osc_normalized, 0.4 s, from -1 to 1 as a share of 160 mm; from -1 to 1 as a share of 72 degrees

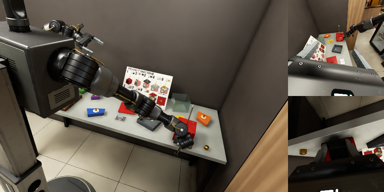R 524 -638 37, 66 9 -75, -12 99 1, 59. L 536 71 499, 18 -93 -31, -95 -8 -31, 110. Base. Camera -322 -670 841, 79 33 -52, 45 -88 13

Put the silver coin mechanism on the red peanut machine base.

[-0.220, 0.074, 0.366, -0.048, 0.014, 0.053, 0.08, 0.000, 0.000, 0.000, 0.000, 0.000, 0.000, -1.00, 0.000, 0.000, 0.000]
